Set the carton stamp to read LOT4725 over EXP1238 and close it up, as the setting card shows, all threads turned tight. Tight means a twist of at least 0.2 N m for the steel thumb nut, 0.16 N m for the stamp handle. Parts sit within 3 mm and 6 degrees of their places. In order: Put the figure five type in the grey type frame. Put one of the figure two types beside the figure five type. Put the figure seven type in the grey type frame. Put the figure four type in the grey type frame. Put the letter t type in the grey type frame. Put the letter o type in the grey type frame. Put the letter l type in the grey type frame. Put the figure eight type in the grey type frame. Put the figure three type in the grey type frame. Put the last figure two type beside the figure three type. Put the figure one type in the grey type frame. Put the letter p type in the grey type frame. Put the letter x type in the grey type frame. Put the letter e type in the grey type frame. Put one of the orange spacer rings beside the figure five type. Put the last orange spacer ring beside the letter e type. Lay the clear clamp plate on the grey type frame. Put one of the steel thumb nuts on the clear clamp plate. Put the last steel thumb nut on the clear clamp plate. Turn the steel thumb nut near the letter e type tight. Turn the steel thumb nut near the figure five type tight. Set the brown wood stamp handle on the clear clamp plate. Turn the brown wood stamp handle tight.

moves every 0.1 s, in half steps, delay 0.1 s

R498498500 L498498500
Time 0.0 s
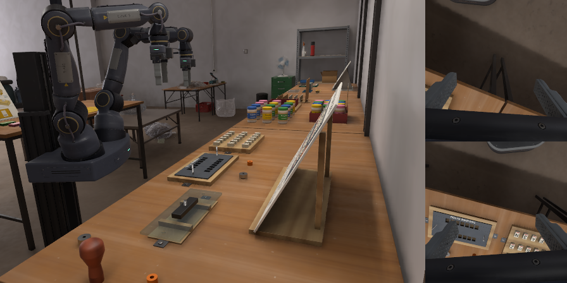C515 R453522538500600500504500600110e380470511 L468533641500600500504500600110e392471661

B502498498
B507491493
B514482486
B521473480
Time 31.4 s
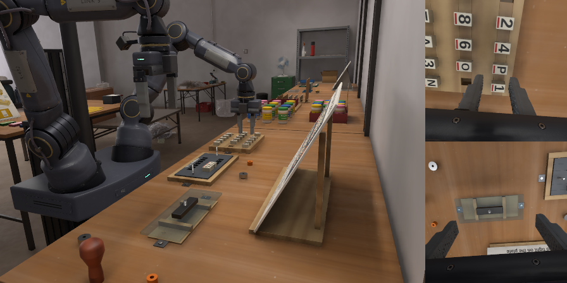C515 R468530427500600500537500593110e390470434 L531574551499600500592500461036e466480578

L512530525
L503520508
hold
hold
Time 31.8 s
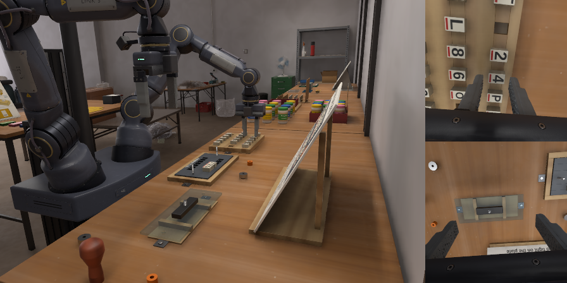C515 R468530427500600500537500593110e390470434 L535579558499600500592500461036e470482580

hold
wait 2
L498498498
hold
hold
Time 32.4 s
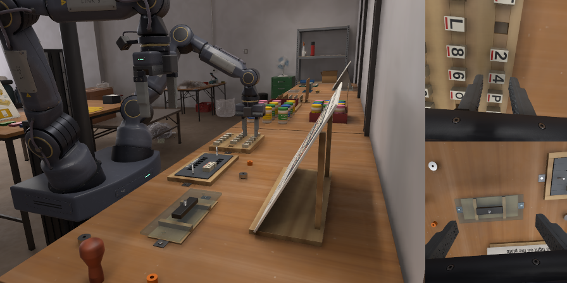C515 R468530427500600500537500593110e390470434 L535579558500600500592500461036e470482580

hold
L498512500
L498524498
L498526500
L498518500
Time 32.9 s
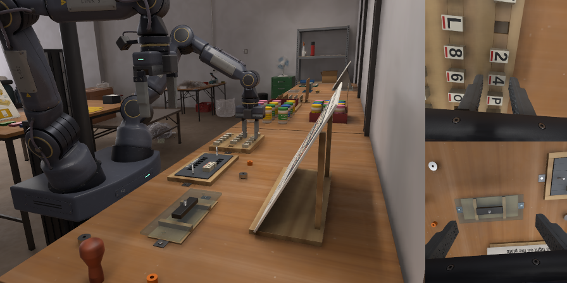C515 R468530427500600500537500593110e390470434 L534582558500600500592500461036e471483580

L498508500
L498502500
hold
L498498500500500498477
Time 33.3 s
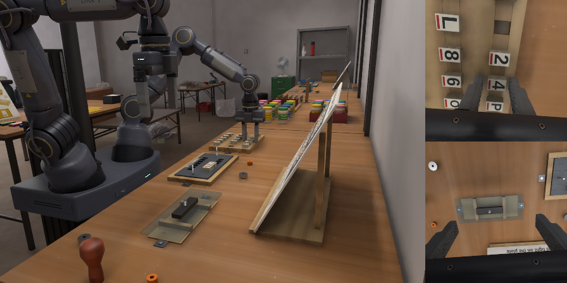C515 R468530427500600500537500593110e390470434 L534585558500600500592500461036e472484580

hold
L500498500500500500500
hold
hold
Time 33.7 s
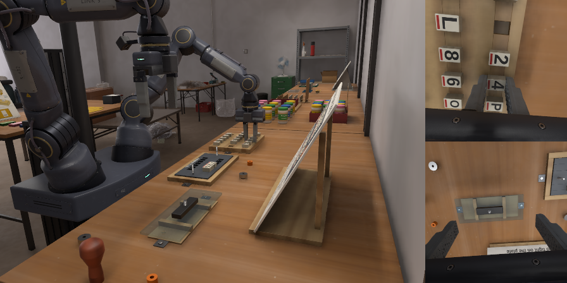C515 R468530427500600500537500593110e390470434 L535585558500600500592500461024e472484580

hold
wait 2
L498472500
L496446498
L489434483
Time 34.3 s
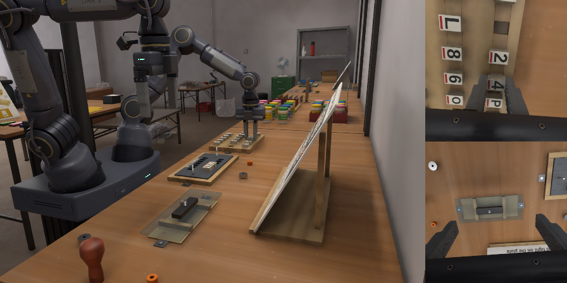C515 R468530427500600500537500593110e390470434 L535581558500600500592500461024e471483580

L477436464
L463458439
L451484418
L446498410
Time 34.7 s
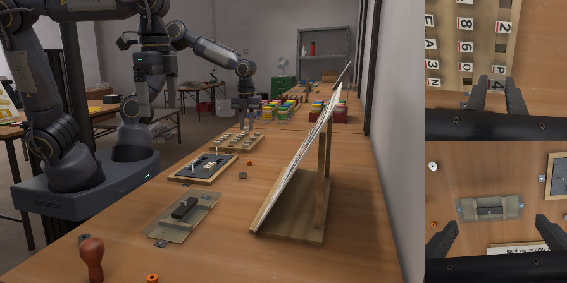C515 R468530427500600500537500593110e390470434 L529570548500600500592500461024e465478578

L446500410
L446498408
L446498410
L446500412
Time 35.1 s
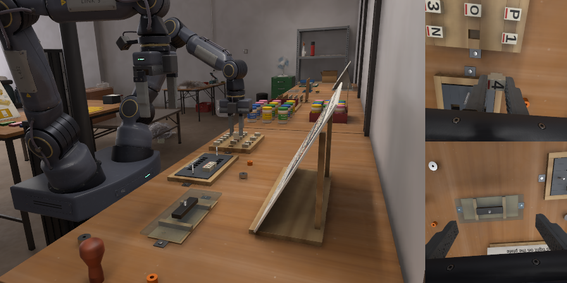C515 R468530427500600500537500593110e390470434 L517570528500600500592500461024e463476573

L444500410
L444500408
L446500410
L451506416
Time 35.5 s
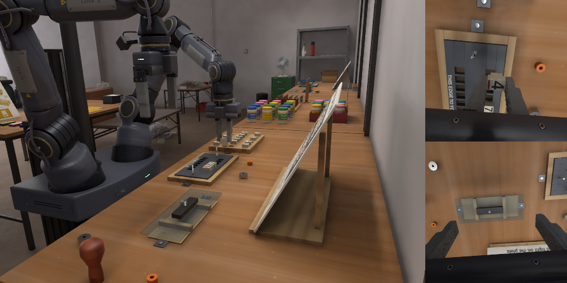C515 R468530427500600500537500593110e390470434 L505571508500600500592500461024e464476566

L456514429
L470526454
L486534479
L496522494
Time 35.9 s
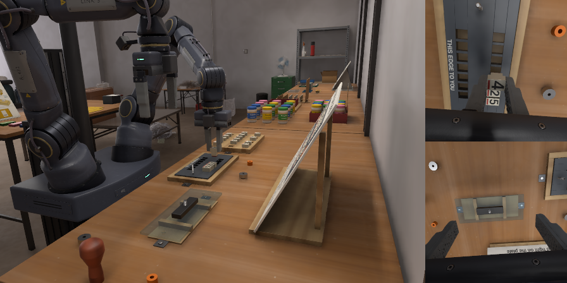C515 R468530427500600500537500593110e390470434 L497575495500600500592500461024e467477556

L498506500
hold
hold
hold
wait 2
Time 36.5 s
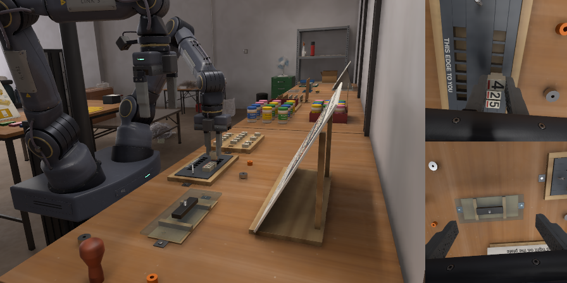C515 R468530427500600500537500593110e390470434 L497577494500600500592500461024e469478555

L500500502
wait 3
L498510502
L498522502
L498528502
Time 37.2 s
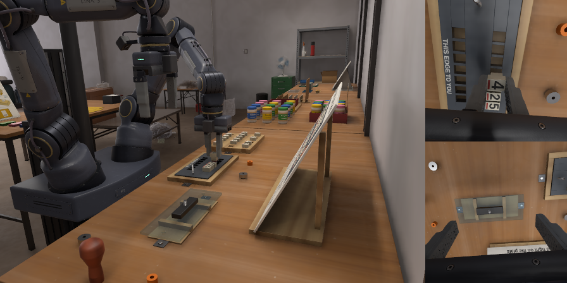C515 R468530427500600500537500593110e390470434 L497579495500600500592500461024e469478555

L498528500
L498524500
L498518502500500500512
L498508502
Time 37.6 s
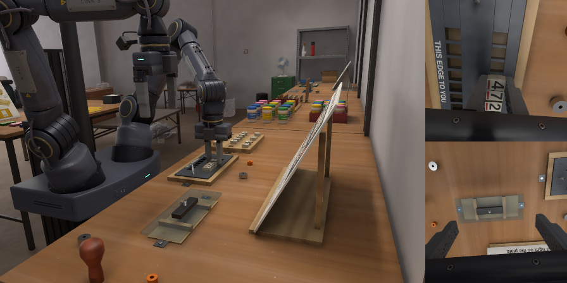C515 R468530427500600500537500593110e390470434 L497585495500600500592500461024e471480553

hold
hold
hold
hold
L500472502
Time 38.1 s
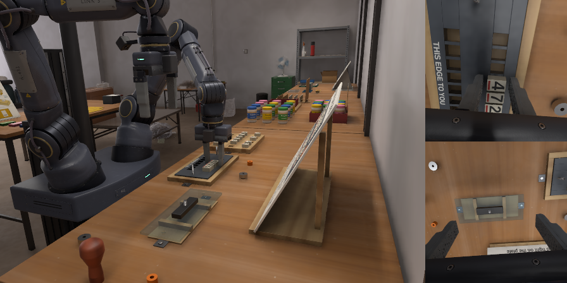C515 R468530427500600500537500593110e390470434 L497586495500600500592500461036e472480552

L502448506
L512444525
L524454550
L538474575
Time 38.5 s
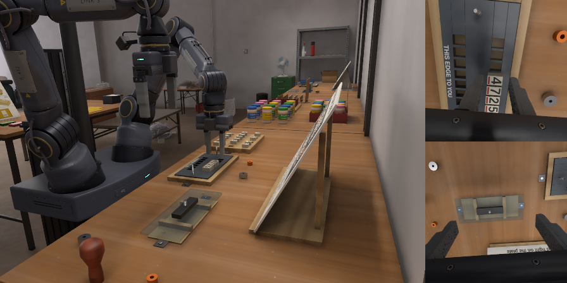C515 R468530427500600500537500593110e390470434 L499576498500600500592500461036e468478557

L546490590
L548498594
L548500594
L548500594
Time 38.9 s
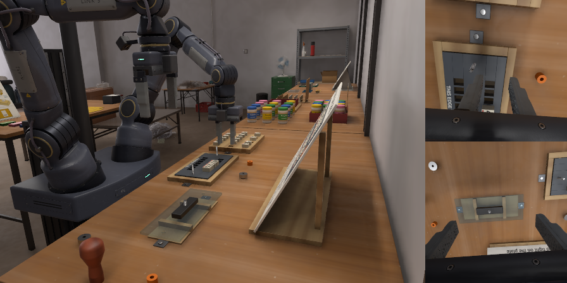C515 R468530427500600500537500593110e390470434 L510574517500600500592500461036e465476567

L548498594
L548498594
L548498594
L548498592
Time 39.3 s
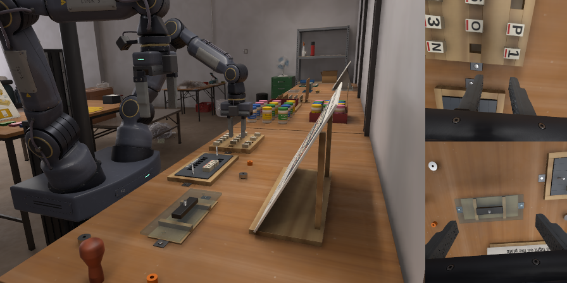C515 R468530427500600500537500593110e390470434 L521574538500600500592500461036e464477575

L548498594
L548498594
L548498592
L550498596
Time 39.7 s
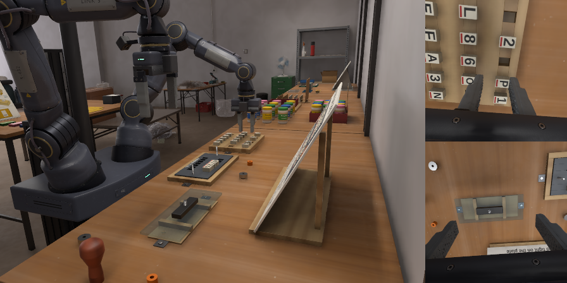C515 R468530427500600500537500593110e390470434 L532574558500600500592500461036e465479580

L548500592
L543504587
L539510579
L526522552
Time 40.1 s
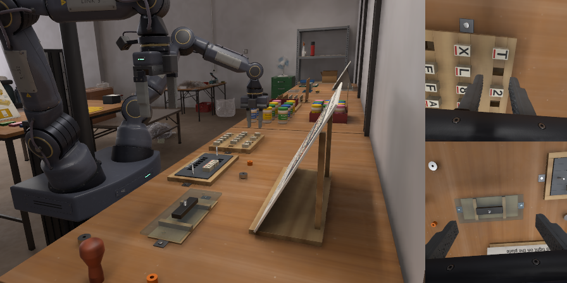C515 R468530427500600500537500593110e390470434 L542575578500600500592500461036e470484584

L512530523
L502520506
hold
hold
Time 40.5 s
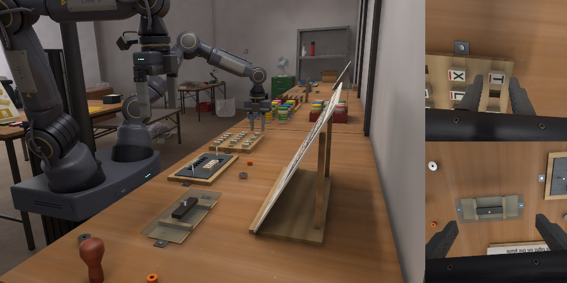C515 R468530427500600500537500593110e390470434 L545580583500600500592500461036e474488586

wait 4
L498498498
hold
hold
hold
L498510500
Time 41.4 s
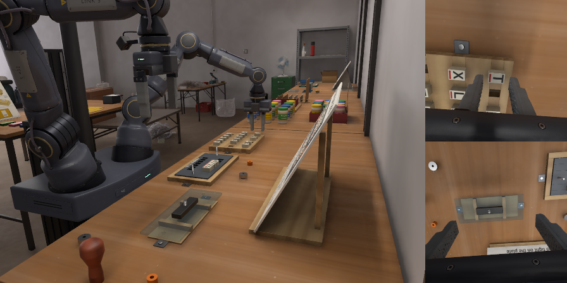C515 R468530427500600500537500593110e390470434 L545579583500600500592500461036e474488586

L498524500
L498526500
L498516500
L496508500
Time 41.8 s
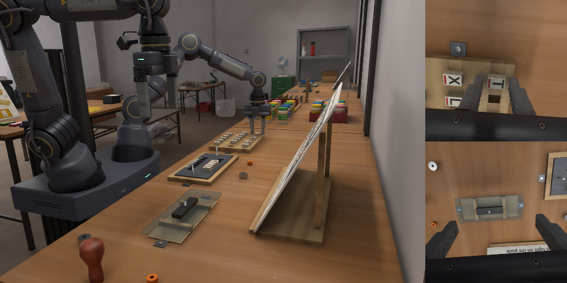C515 R468530427500600500537500593110e390470434 L545584583500600500592500461036e475489586

hold
hold
L500498498500500500477
hold
L498498500
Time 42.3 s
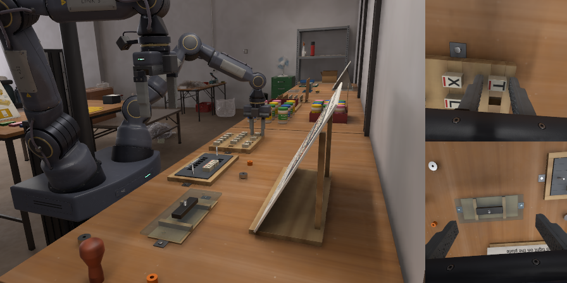C515 R468530427500600500537500593110e390470434 L545585583500600500592500461036e476490586

hold
hold
hold
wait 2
L498472500
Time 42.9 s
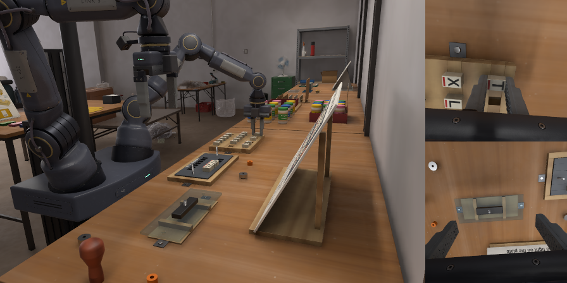C515 R468530427500600500537500593110e390470434 L545585583500600500592500461024e476490586

L496446496
L489432483
L479436466
L467458439
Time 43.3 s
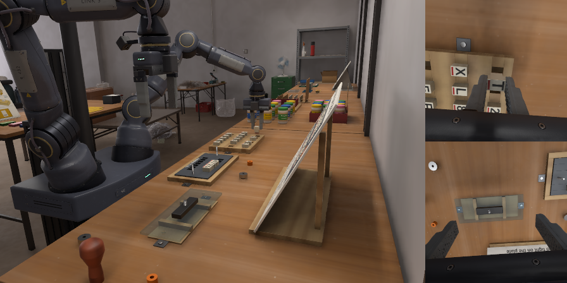C515 R468530427500600500537500593110e390470434 L544576582500600500592500461024e472486586

L455482418
L450496408500500500500
L448498406
L448498408
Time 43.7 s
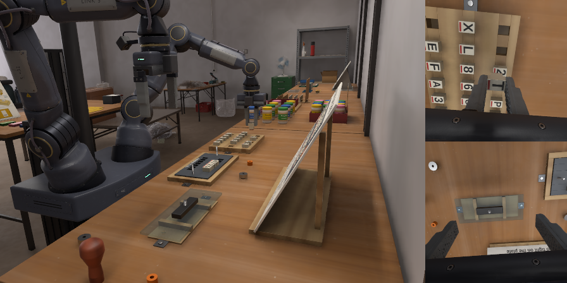C515 R468530427500600500537500593110e390470434 L536570565500600500592500461024e466480582

L448498410
L448500408
L448500408
L450498410
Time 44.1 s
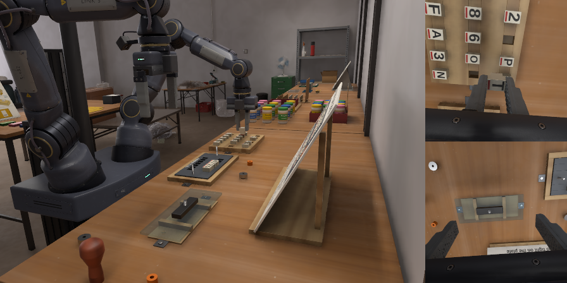C515 R468530427500600500537500593110e390470434 L524571545500600500592500461024e462477578

L450498410
L448500408
L448500408
L448500408
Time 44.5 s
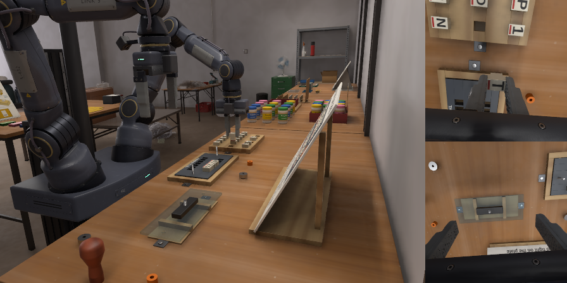C515 R468530427500600500537500593110e390470434 L514571525500600500592500461024e462476572

L450500410
L453506416
L458514427
L474526454
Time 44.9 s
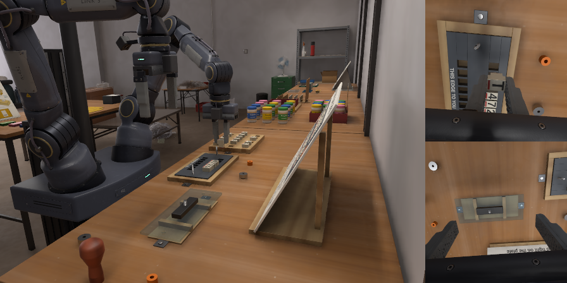C515 R468530427500600500537500593110e390470434 L503571506500600501592500461024e465476563

L486532479
L494522495
L498508500
hold
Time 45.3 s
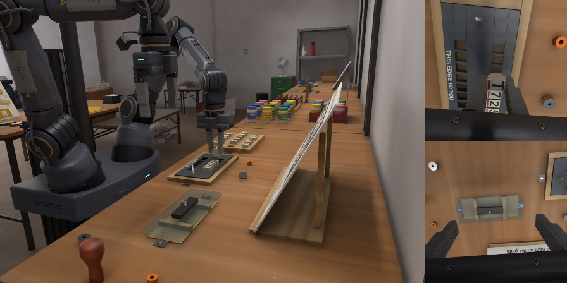C515 R468530427500600500537500593110e390470434 L499577499500600500592500461024e468477558

hold
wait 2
L500498502
L500498504
hold
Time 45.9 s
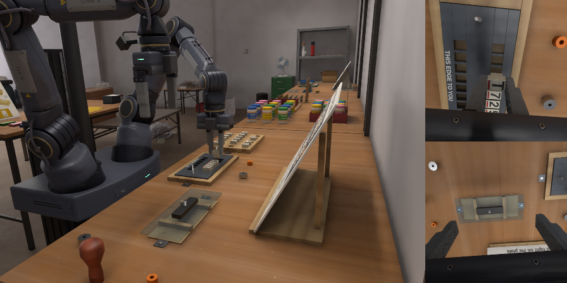C515 R468530427500600500537500593110e390470434 L499577499500600500592500461024e468478558

hold
hold
L498510500
L496522500
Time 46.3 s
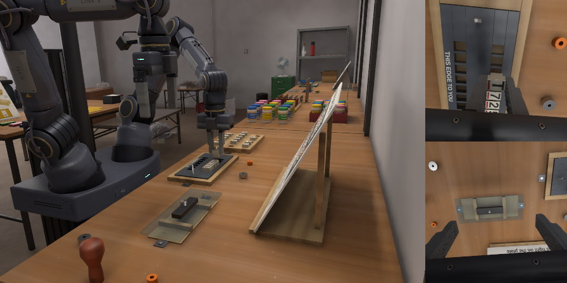C515 R468530427500600500537500593110e390470434 L499577499500600500592500461024e468478558

L498530500
L498528500
L498524502
L498518502500500500512
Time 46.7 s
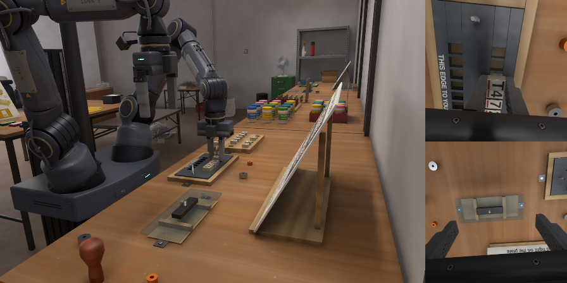C515 R468530427500600500537500593110e390470434 L499584499500600500592500461024e470479556

hold
hold
hold
hold
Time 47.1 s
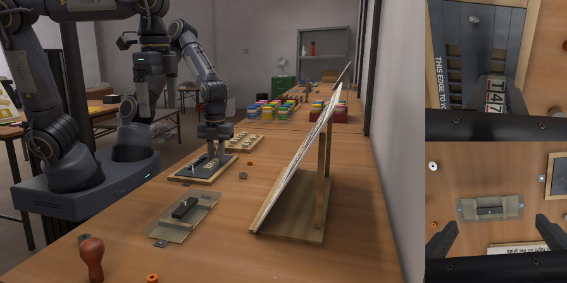C515 R468530427500600500537500593110e390470434 L499585499500600500592500461027e471480555

hold
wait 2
L500476502
L501452506
L504446522
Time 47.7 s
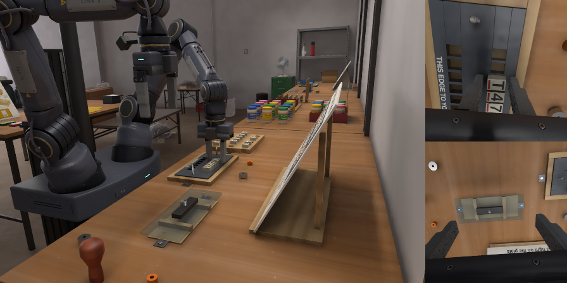C515 R468530427500600500537500593110e390470434 L499584499500600500592500461036e471479556

L512454543
L522470568
L526490588
L528498596
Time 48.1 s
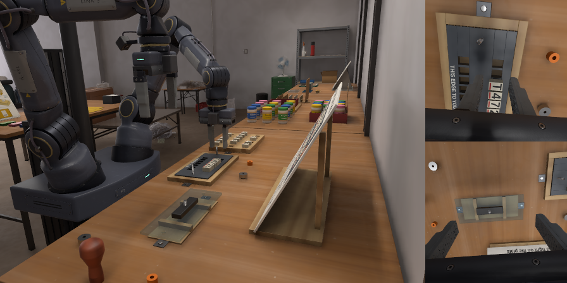C515 R468530427500600500537500593110e390470434 L502574508500600500592500461036e465476565

L528498598
L528498594
L528498594
L528498594
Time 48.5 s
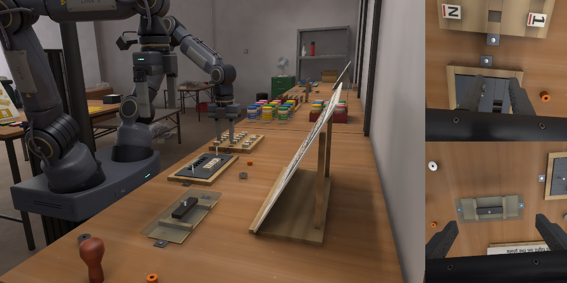C515 R468530427500600500537500593110e390470434 L509574529500600500592500461036e459475574

L528500594
L525504586
L522512574
L514522547
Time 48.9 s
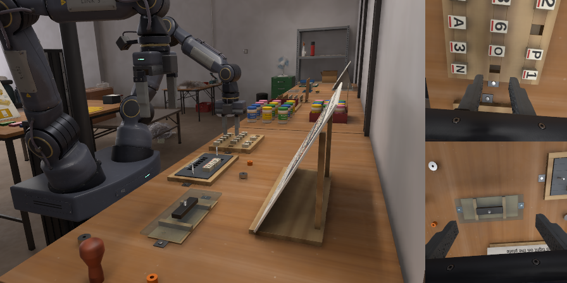C515 R468530427500600500537500593110e390470434 L515574549500600500592500461036e456475580

L506530524
L501520508
L498506502
hold
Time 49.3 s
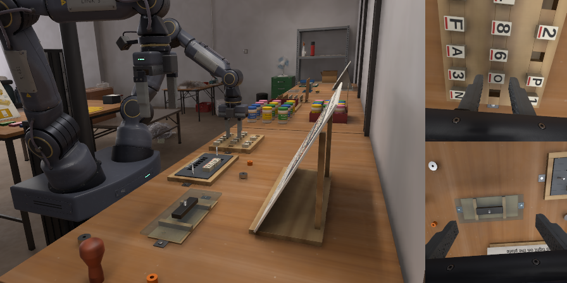C515 R468530427500600500537500593110e390470434 L517580556500600500592500461036e458476581

hold
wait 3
L498500498
hold
hold
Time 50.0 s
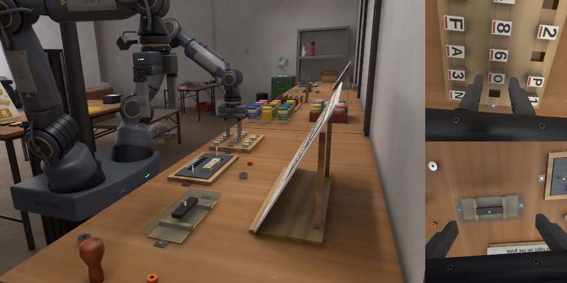C515 R468530427500600500537500593110e390470434 L517580556500600500592500461036e458476581

hold
L498510500
L498522500
L498524502
L498518500
